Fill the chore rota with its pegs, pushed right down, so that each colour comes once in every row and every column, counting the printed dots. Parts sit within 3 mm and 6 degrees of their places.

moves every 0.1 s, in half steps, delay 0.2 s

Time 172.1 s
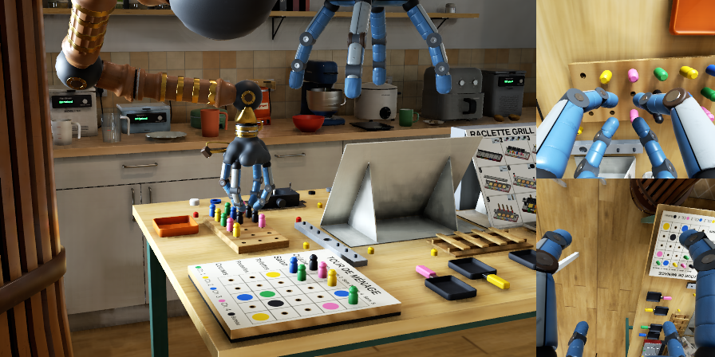C513 R537519491500600500532500595195t500390679i609500679m500609679r391500679e488490409 L485613666500600499409500542038t500529679i529500679m500471679r471500679e386523641

L482514539e509524482
L489510518e507516488
L496504506
hold
L498498498
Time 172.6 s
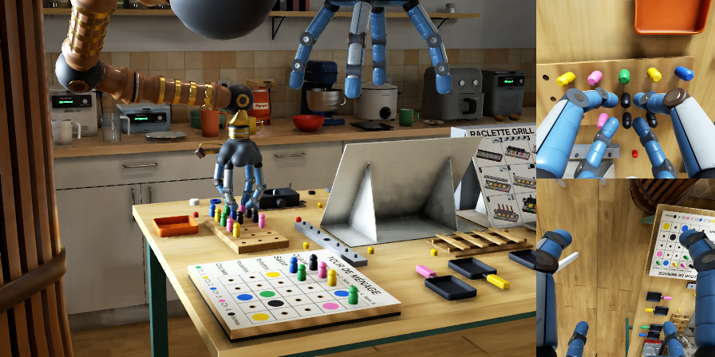C513 R537519491500600500532500595195t500390679i609500679m500609679r391500679e488490409 L480617679500600499409500542038t500529679i529500679m500471679r471500679e386525639

hold
L496512498
L498538498
L498548498
L498536500
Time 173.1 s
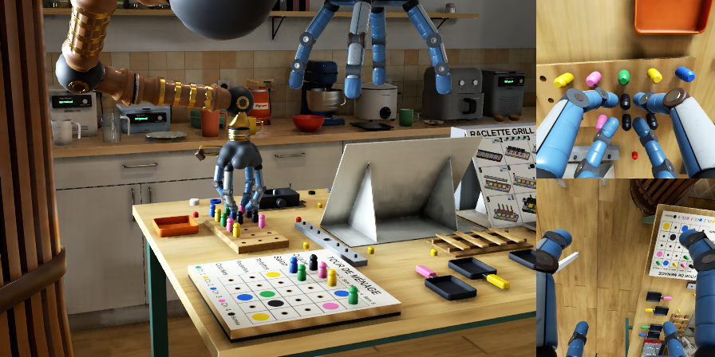C513 R537519491500600500532500595195t500390679i609500679m500609679r391500679e488490409 L480619679500600500409500542038t500529679i529500679m500471679r471500679e386525639

L498520498
hold
hold
hold
L496498500
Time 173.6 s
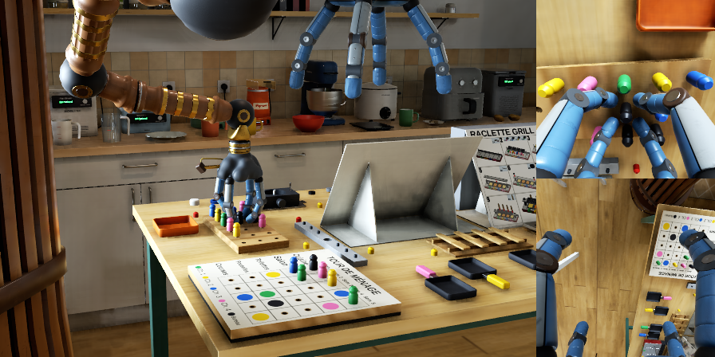C513 R537519491500600500532500595195t500390679i609500679m500609679r391500679e488490409 L481627679500600500409500542038t500529679i529500679m500471679r471500679e389528638

hold
Lt500495500i497500500m500504500r504500500
Lt500489500i491500500m500510500r510500500
Lt500487500i488500500m500513500r512500500
Lt500494500i489500500m500508500r508500500
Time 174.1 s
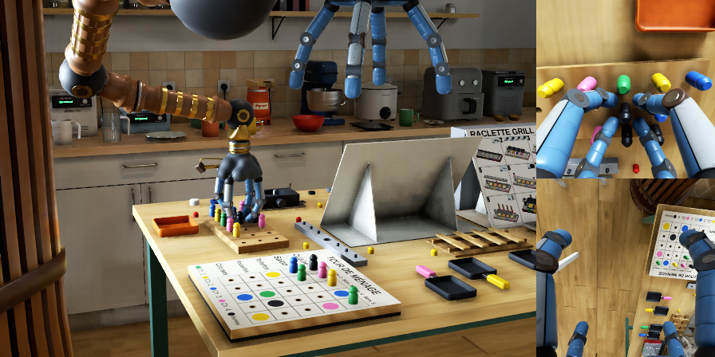C513 R537519491500600500532500595195t500390679i609500679m500609679r391500679e488490409 L480627679500600500409500542033t500526679i527500679m500473679r473500679e389528638

Lt500496499i494500499m500507499r506500499
Lt500496498i498500498m500504497r503500498
Lt500490495i491500494m500512493r511500494
Lt500486492i484500490m500519489r518500489
L498492498t500486491i482500489m500521488r519500488
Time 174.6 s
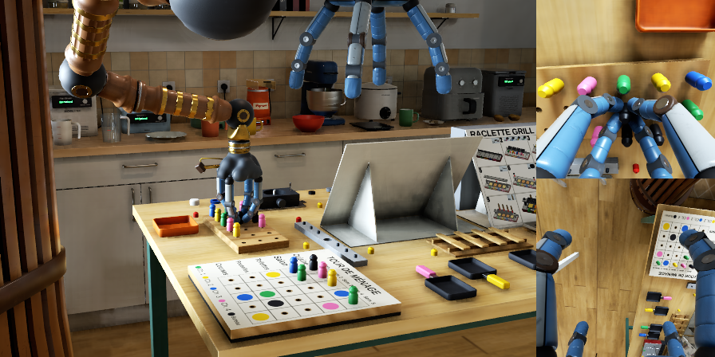C513 R537519491500600500532500595195t500390679i609500679m500609679r391500679e488490409 L480627679500600500409500542015t500516679i518500679m500482679r482500679e389528638

L498474498t500485491i482501489m500522487r519500488
L498450496t500485491i480501488m501523486r520500487
L503424486t500483490i478501487m501525484r523500486
L509418468m500526484
L521444435
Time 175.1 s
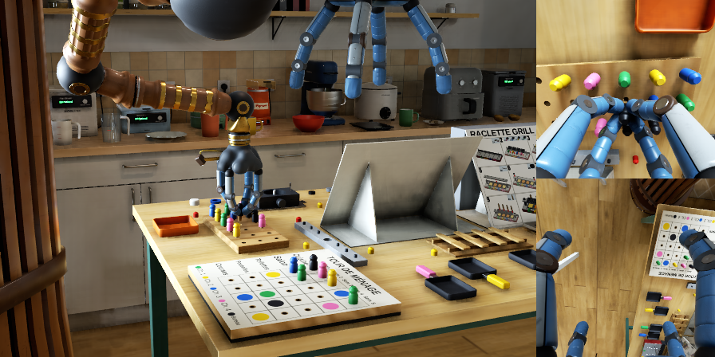C513 R537519491500600500532500595195t500390679i609500679m500609679r391500679e488490409 L480619678500600500409500542013t500515678i516500678m500483679r484500678e387526638

L530476407
L537492395
L537496395
L537498393
L535500395
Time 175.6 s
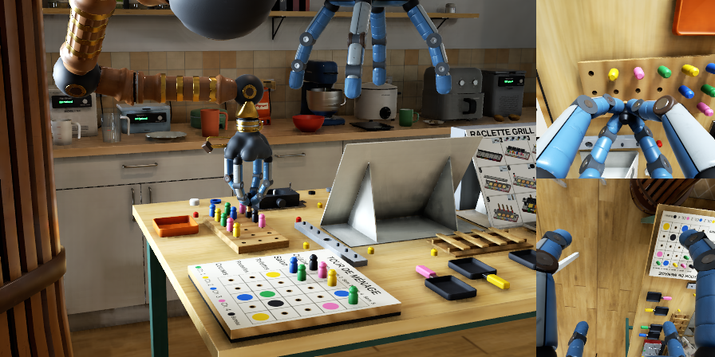C513 R537519491500600500532500595195t500390679i609500679m500609679r391500679e488490409 L488609658500600501409500542012t500515678i516500678m499483679r484500678e386527636

L535500395
L535498395
L537498395
L535498395
L535498395
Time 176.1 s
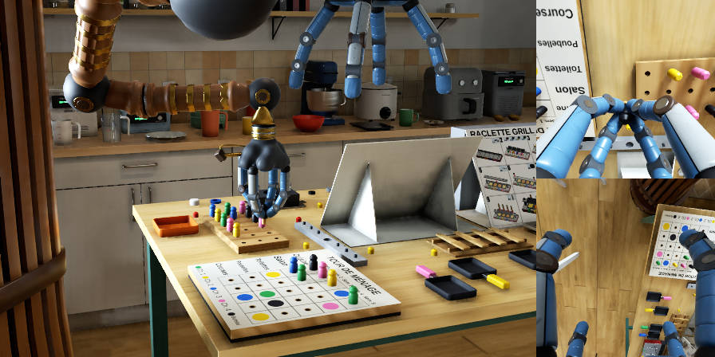C513 R537519491500600500532500595195t500390679i609500679m500609679r391500679e488490409 L498609629500600500409500542012t500515678i516500678m499483679r484500678e393536631

L535498395
L535500395
L537498395
L535498395e560536463
L535498395e560534459
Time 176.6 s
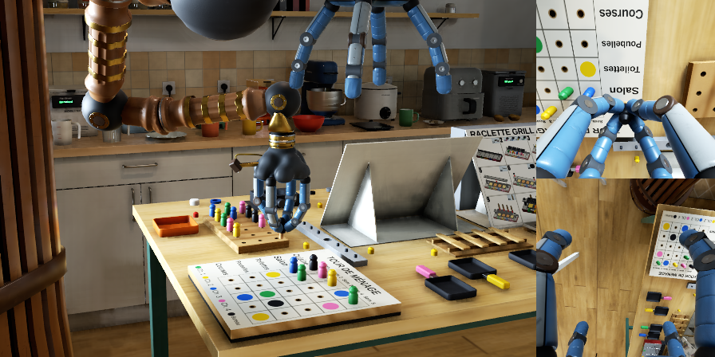C513 R537519491500600500532500595195t500390679i609500679m500609679r391500679e488490409 L509609601500600500409500542012t500515678i516500678m499483679r484500678e405545623

L535498395i479501487m501525484r522499486
L532500397
L530504407
L525508423
L516510447
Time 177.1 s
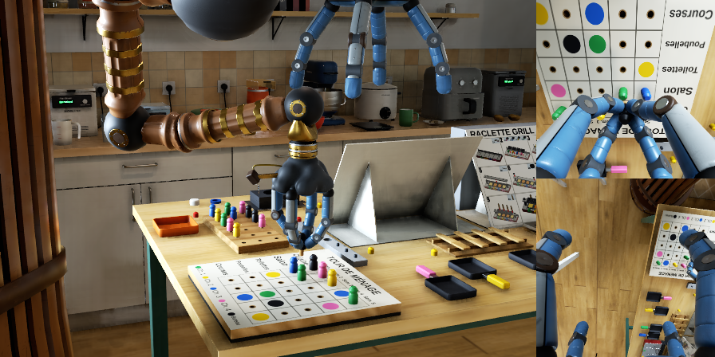C513 R537519491500600500532500595195t500390679i609500679m500609679r391500679e488489409 L519610573499600500409500542012t500515678i516500678m500483679r484500678e420555610

L507508468
hold
hold
L498498500
hold
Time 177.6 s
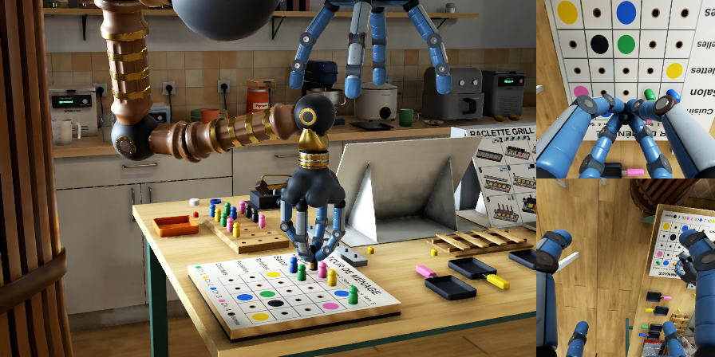C513 R537519491500600500532500595195t500390679i609500679m500609679r391500679e488490409 L522612563500600500409500542012t500515678i516500678m500483679r484500678e427558601

hold
L496520498
L494542500e500496510
L496546502
L496538500
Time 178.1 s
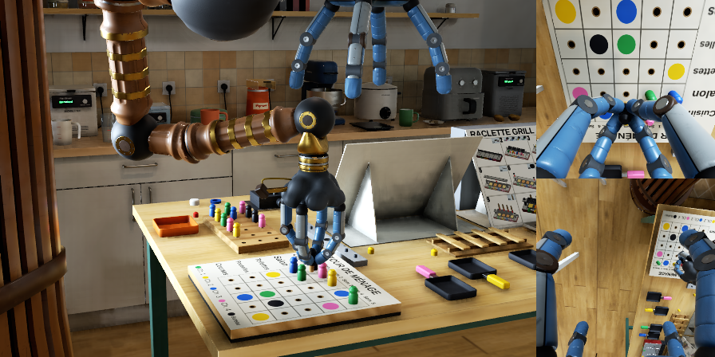C513 R537519491500600500532500595195t500390679i609500679m500609679r391500679e488490409 L522615563500600500409500542012t500515678i516500678m500483679r484500678e426558601

L496526500
L498518500
L498514498
L496516498i480502488m501526484r522498486
hold
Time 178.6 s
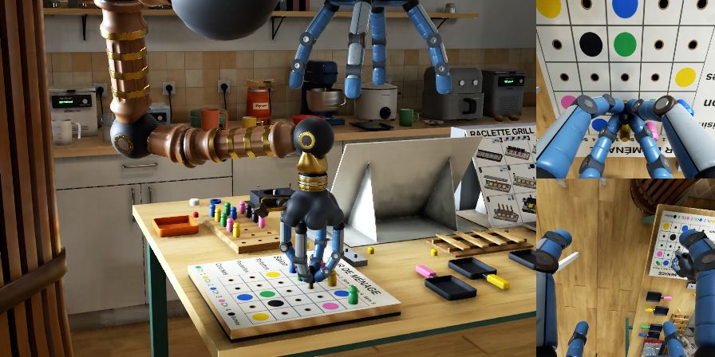C513 R537519491500600500532500595195t500390679i609500679m500609679r391500679e488489409 L522624563500600500409500542012t500515678i516500678m500483679r484500678e426558603

L498502498
hold
hold
L496506498
L496512498
hold
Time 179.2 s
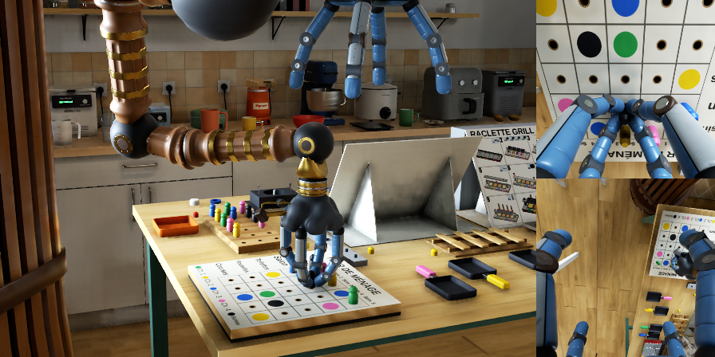C513 R537519491500600500532500595195t500390679i609500679m500609679r391500679e488489409 L522626563500600500409500542012t500515678i516500678m500483679r484500678e425558603

L498506500
hold
hold
Lt500491495i489501494m500514493r512499494
Lt500499500i499500500m500501500r501500500
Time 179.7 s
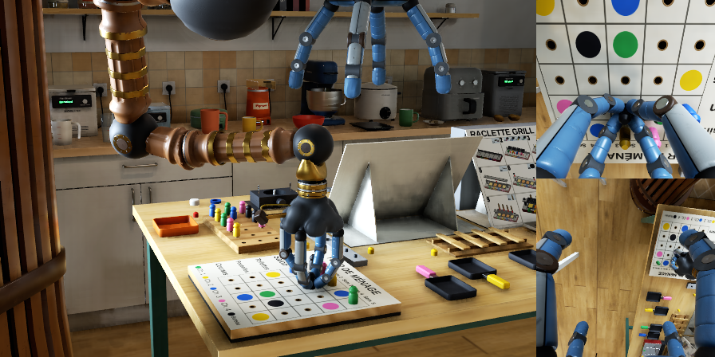C513 R537519491500600500532500595195t500390679i609500679m500609679r391500679e488489409 L522627563500600500409500542012t500515678i516500678m500483678r484500678e425558603

Lt500501500i501500500m500499500r499500500
Lt500501500i501500500m500499500r499500500
L496502498t500502499i502500499m500498499r498500499
Lt500503499i502500499m500497499r498500499
Lt500511500i509500500m500491500r490500500
Lt500514501i509500501m500488501r489500501
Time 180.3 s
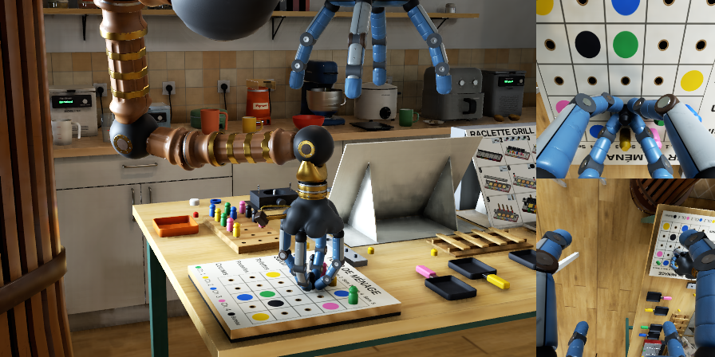C513 R537519491500600500532500595195t500390679i609500679m500609679r391500679e488489409 L522628563500600500409500542017t500518678i519500678m500481678r481500678e425558603

Lt500513501m500490501r493500501
Lt500509501m500493501
L498486500
L498464500t500501500i499500500m500499500r501500500
L491444512t500491497i490500496m500511496r510500496
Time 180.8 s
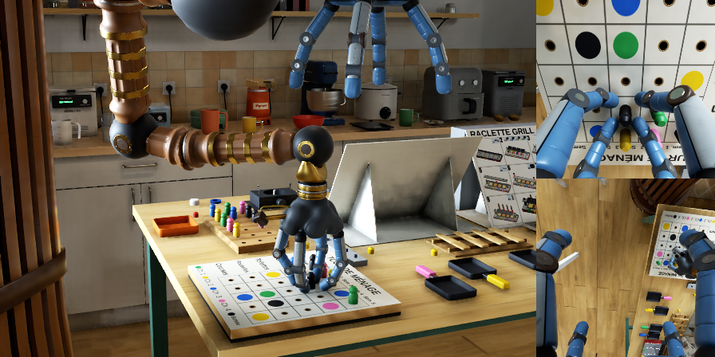C513 R537519491500600500532500595195t500390679i609500679m500609679r391500679e488489409 L522627563500600500409500542044t500533679i528500678m500469678r472500678e425558603

L483434531t500483493i479500489m500523489r521500489e491492524
L470444557t500498501i503500501m500500501r497500501
L458468580t500501501i501500501m500500501r499500501
L452488594t500506504i513500506m500489506r487500506
L452496596
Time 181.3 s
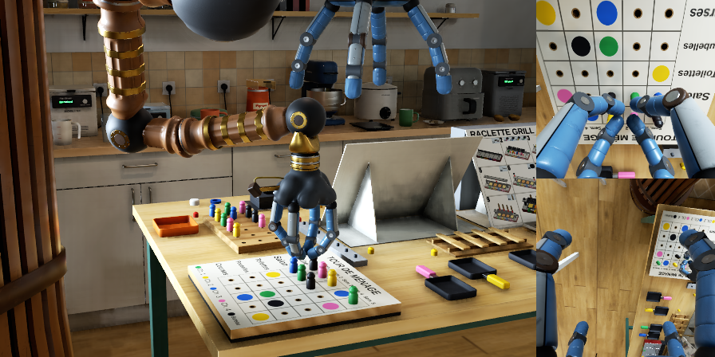C513 R537519491500600500532500595195t500390679i609500679m500609679r391500679e488490409 L518614572500600500409500542026t500525676i519500675m500479675r481500675e422555608

L452498594
L452500592e446460548
L452498592
L452498592
L452498594
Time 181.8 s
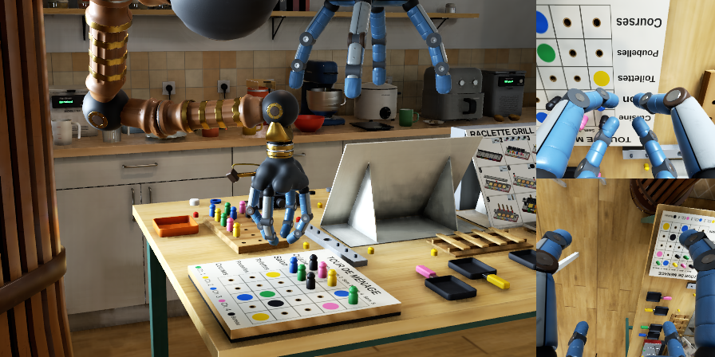C513 R537519491500600500532500595195t500390679i609500679m500609679r391500679e488490409 L505613598500600500409500542037t500529679i528500678m500472679r472500678e405545623

L452498594
L452498594
L452498594
L452500594e459460524
L452500592
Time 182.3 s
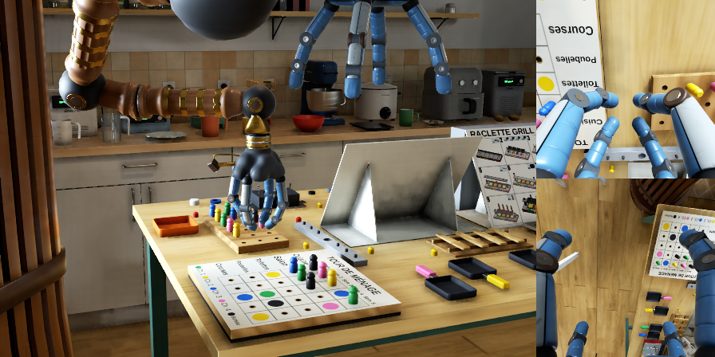C513 R537519491500600500532500595195t500390679i609500679m500609679r391500679e488490409 L493613624500600500409500542037t500529679i528500678m500472679r472500678e390534631

L454504588
L459510578
L467514559
L478514537
L487510519
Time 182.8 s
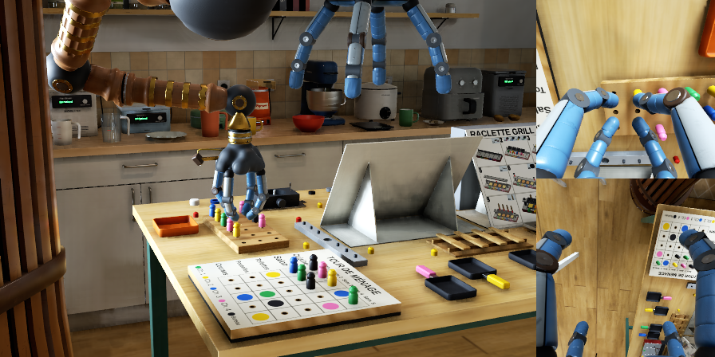C513 R537519491500600500532500595195t500390679i609500679m500609679r391500679e488490409 L481615648500600499409500542037t500529679i528500678m500472679r472500679e380525635

L494504506
hold
hold
L496524500
L496548500
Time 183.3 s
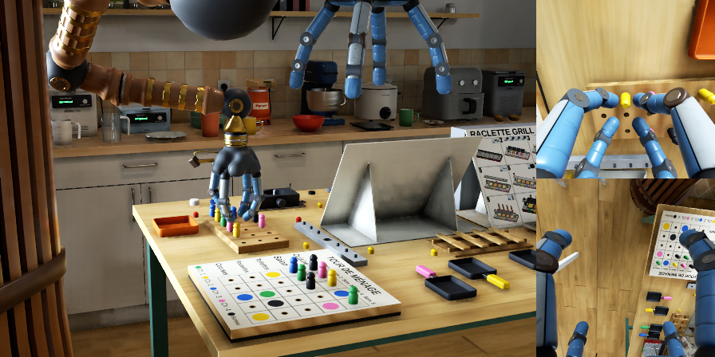C513 R537519491500600500532500595195t500390679i609500679m500609679r391500679e488490409 L480617652500600500409500542037t500529679i528500678m500472679r472500679e379524635

L498546498
L498528498
L498512498
hold
hold
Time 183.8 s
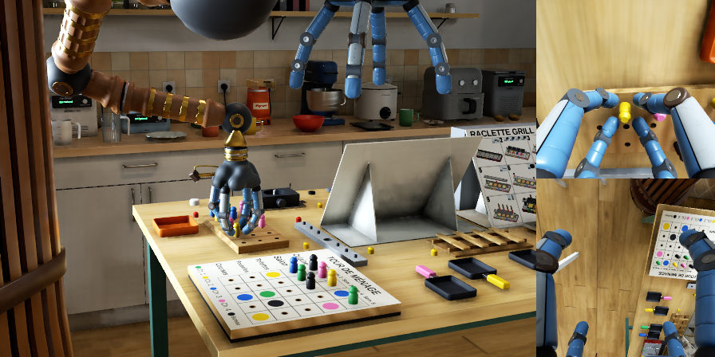C513 R537519491500600500532500595195t500390679i609500679m500609679r391500679e488490409 L479627652500600500409500542037t500529679i528500678m500472679r472500679e381527634

Lt500497500i498500500m500503500r502500500
Lt500491500i492500500m500508500r508500500
Lt500488500i489500500m500512500r511500500
Lt500492500i489500500m500511500r511500500
Lt500493496i489500495m500511494r511500495
